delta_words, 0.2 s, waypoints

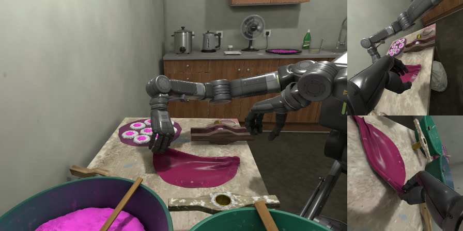R -56 409 721, -28 96 -1, 43 12 -90, 0, tips 16 37 125, 22 51 126, 4 48 126, -12 47 122, -27 49 109. L 258 304 617, -6 99 11, 52 12 -85, 27, tips 15 -26 125, 21 -68 126, 4 -67 125, -12 -68 121, -27 -70 109. Camera 476, -1 36 93, 100 3 0

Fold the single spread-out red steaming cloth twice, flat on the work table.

R right 10 up 6 near 10 tipaway 2 ccw 10 tipleft 1t500511497i499492497m500496498r500500500l500500500 L right 19 up 13 near 35 tipnear 1 ccw 5 tipright 1 close 1t500500500i500500500m500500500r500501500l500500500
